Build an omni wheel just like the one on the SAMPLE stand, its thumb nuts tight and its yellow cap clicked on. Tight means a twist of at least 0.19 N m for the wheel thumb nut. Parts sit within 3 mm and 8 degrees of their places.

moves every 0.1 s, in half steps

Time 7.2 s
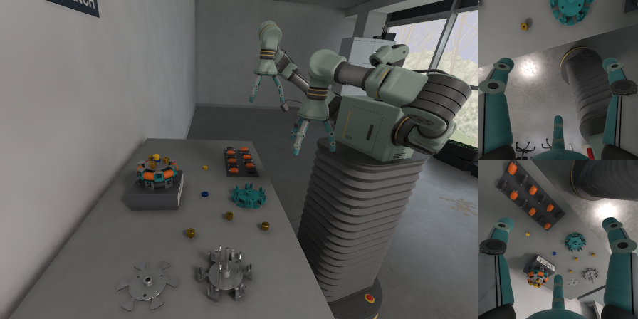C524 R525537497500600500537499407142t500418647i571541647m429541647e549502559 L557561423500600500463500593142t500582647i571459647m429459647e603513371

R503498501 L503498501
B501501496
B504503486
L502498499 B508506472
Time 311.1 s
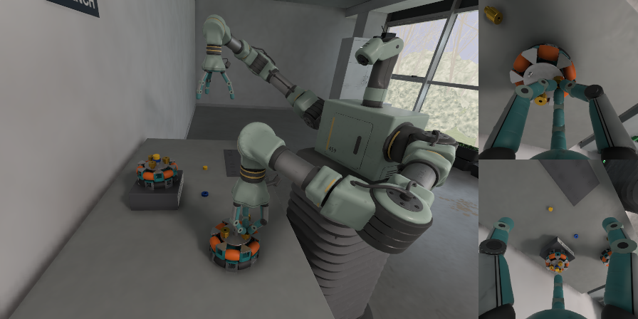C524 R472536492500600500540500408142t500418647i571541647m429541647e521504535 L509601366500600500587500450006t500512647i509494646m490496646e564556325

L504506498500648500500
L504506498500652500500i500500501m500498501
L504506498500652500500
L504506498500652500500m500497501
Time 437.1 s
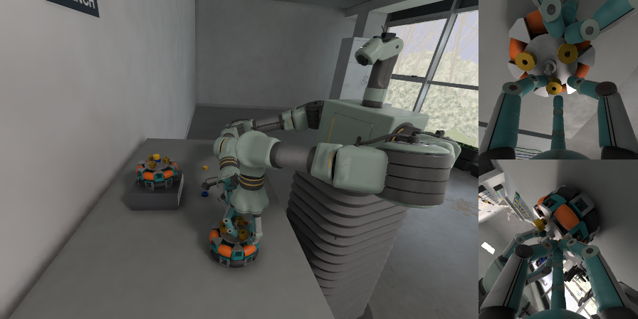C524 R500605387517552417580543543003t500490646i508505646m491505647e500579505 L509606366500600499556501583035t500525646i522486647m478488646e565535325

Ri504502502
hold
R503494501t500495500i509505502m496503500 L504494500i496504499
R503478501t500486500i518510501m488507500 L504478500
R499462507504500503500t500482500i525514500m484510500 L508462494500498500500
R487460528515498508500t500486500i525514499 L518450478500490500500
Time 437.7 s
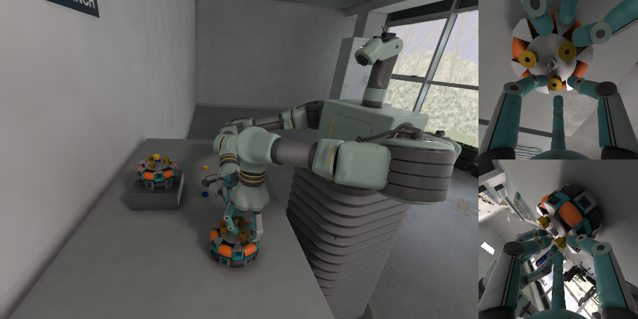C524 R500602387516553417579543543035t500476646i525514647m480511647e500577505 L509602365500600499555501583034t500525646i522487647m478488646e566533325

R473470555528494513500i515508499 L534448455500480500500i495504497
R455490588545490521500i499500500m497502500 L553450424500466500500i499501499
R442506612559486525500i493496501 L565454403501456502500i502498500
R434518627567484528500i492495500 L575460387500450500500i503497501
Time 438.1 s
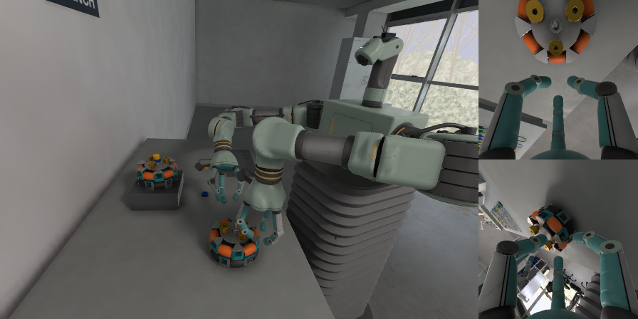C524 R492601403513575435571538559045t500471646i529517647m475515647e498564509 L518594353499600499537501593032t500525646i520489646m478488646e576529318

R433526629568482527500i495497500 L578464384500448500500
R433536629569482525500 L579468383502448499500
R434542627568482521500 L578470385502448499500
R436548621567482519500 L574470390500452500500
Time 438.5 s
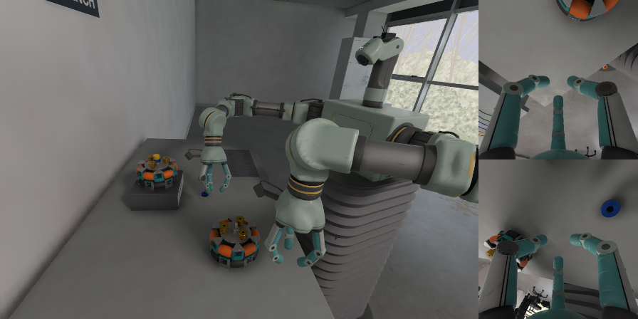C524 R482607423507594466561523576042t500471646i526515647m475515647e497550511 L529590335499600500511500599034t500525646i521488646m478488646e595527307

R441548610561482517500 L567472399499456498500
R453544588550484512500 L554476422499464498500
R466536565536488510500 L540482444499474498500
R482522537 L522488472500486500500
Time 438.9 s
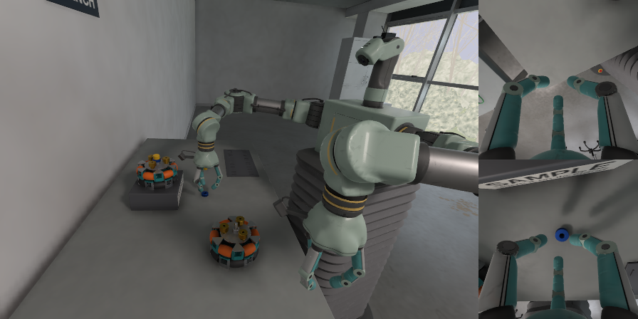C524 R472616441501600498552502586042t500471646i525514647m475515647e496544508 L539586319500600500487500599034t500525646i521488646m478487646e608527303

L510492489
R501500506503500501500
hold
R503498501
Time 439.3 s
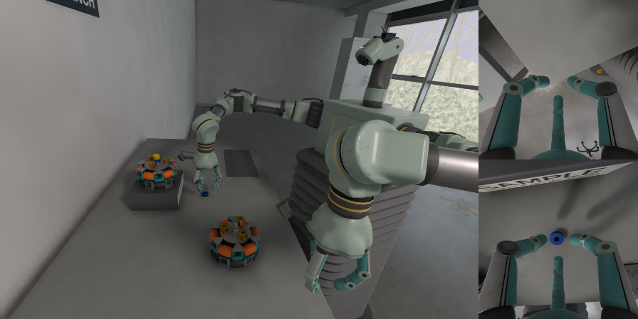C524 R472617442500600500551500586042t500471646i525514647m475515647e496544507 L540585318500600500485500599034t500525646i521488646m478487646e609527302

hold
hold
R502498499
L500496504
R502498499
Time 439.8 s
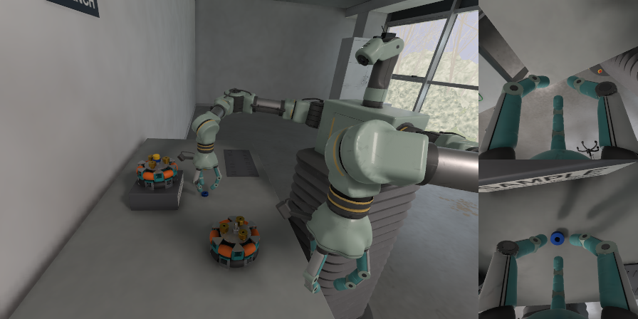C524 R471617442500600500551500586042t500471646i525514647m475515647e496544507 L540585318500600500486500599034t500525646i521488646m478487646e609527302

hold
L501498502
R503498501
hold
R503506501
R504520498
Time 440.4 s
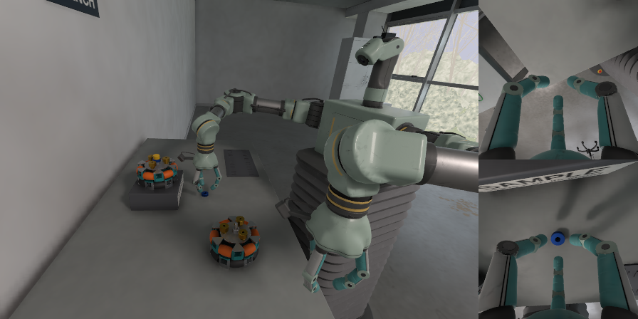C524 R472618442500600500551500586042t500471646i525514647m475515647e496544507 L540585318500600500485500599034t500525646i521488646m478487646e609527303

R504532498
R503538501
R501530502
hold
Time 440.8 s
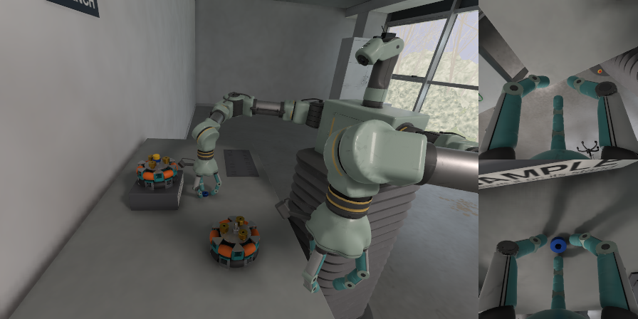C524 R472624442500600500551500586042t500471646i525514647m475515647e496548506 L540585318500600500485500599034t500525646i521488646m478487646e609527303

hold
hold
Rt500505500i496498500m504497500
hold
Rt500505500i495498500m504497500
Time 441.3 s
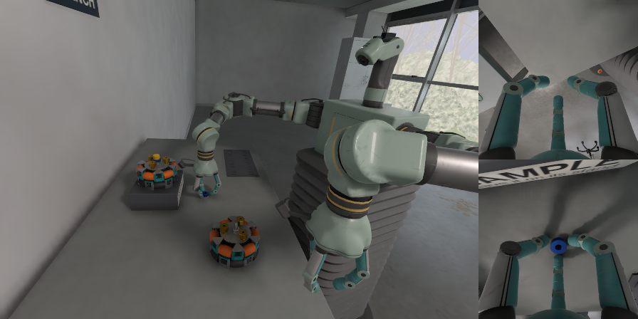C524 R472624442500600500551500586036t500475646i523513647m478513647e496548506 L540585318500600500486500599034t500525646i521488646m478487646e609527303

Rt500505500i495498500m504497500
Rt500505500i496497500m504497500
Rt500505500i496497500m504498500
Rt500505500i496497500m505498500
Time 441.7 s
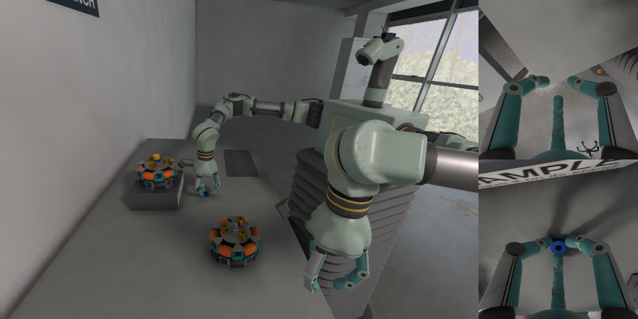C524 R472624442500600500552500586025t500481647i518511647m482510647e496548506 L540585318500600500485500599034t500525646i521488646m478487646e609527303

Rt500501500i499500500m501500500
Rt500504498i494497497m506497497
Rt500508496i489494494m511494494
Rt500511495i486492492m514492492
R503498501
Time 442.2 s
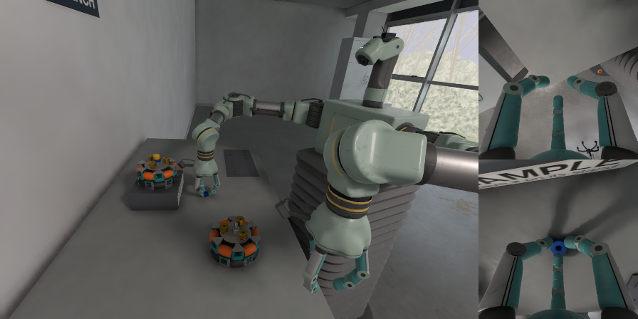C524 R472624442500600500552500586022t500482646i517510646m483509646e496548506 L540585318500600500485500599034t500525646i521488646m478487646e609527303

hold
Ri487493494m513493494
hold
hold
R514480473500498500500
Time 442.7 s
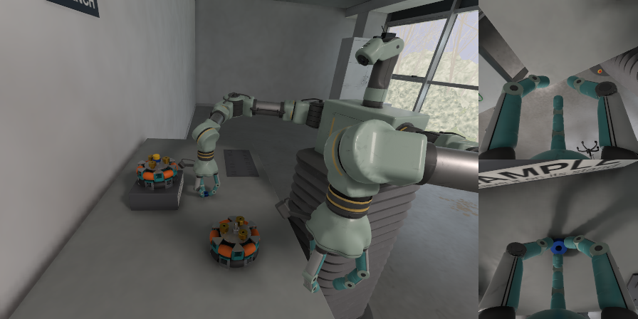C524 R472624441500600500552500586022t500482646i517510646m483509646e496548506 L540585318500600500486500599034t500525646i521488646m478487646e609527303

R529462440500496500500
R547442403500494500500
R555434383500492500500
R561432372500492500500
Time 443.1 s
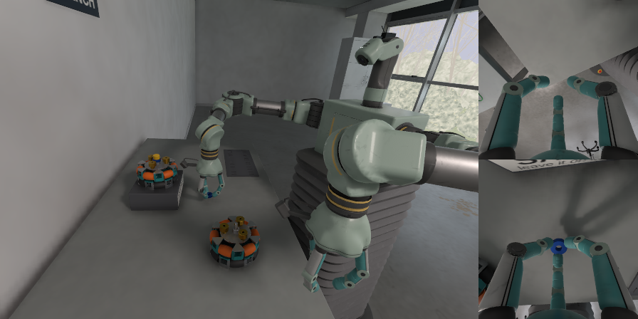C524 R476618431500600500549500587022t500482646i517510646m483509646e494544495 L540585318500600500485500599034t500525646i521488646m478487646e609527303

R561432367500492500500
R563436366500492500500
R563436366500492500500
R565440365500492500500
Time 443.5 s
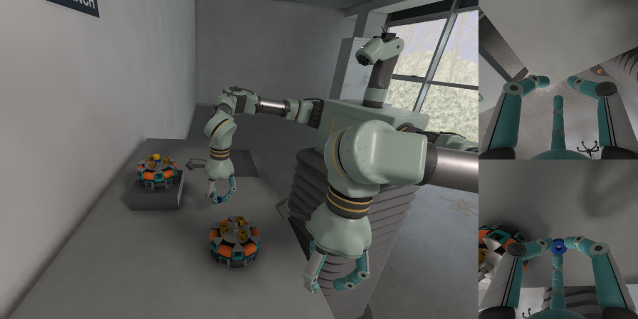C524 R488606404500600500545499590022t500482646i517510646m483509646e496538474 L540585318500600500485500599034t500525646i521488646m478487646e609527303

R563444366498492501500
R563452371498492501500
R558462380498494501500
R546480405500496500500
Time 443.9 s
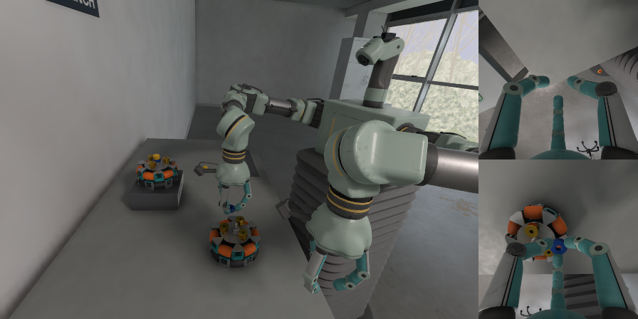C524 R498597381500600500540500591022t500482646i517510646m483509646e503533452 L540585318500600500485500599034t500525646i521488646m478487646e609527303

R533496434500496500500
R518504467
hold
hold
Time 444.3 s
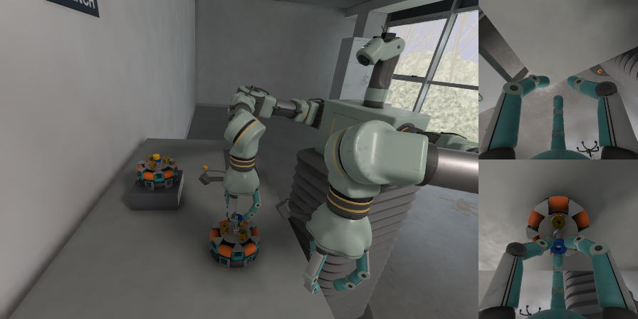C524 R503597372500600501539499592022t500482646i517510646m483509646e508533442 L540585318500600500485500599034t500525646i521488646m478487646e609527303

hold
hold
hold
hold
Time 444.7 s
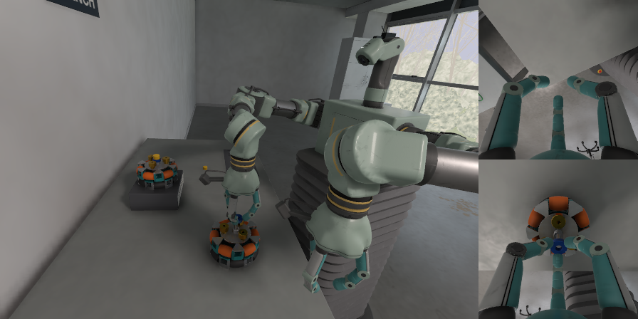C524 R503597372500600501539500592022t500482646i517510646m483509646e508533443 L540585318500600500486500599034t500525646i521488646m478487646e609527303

hold
R501496506
hold
hold
Rm514494493
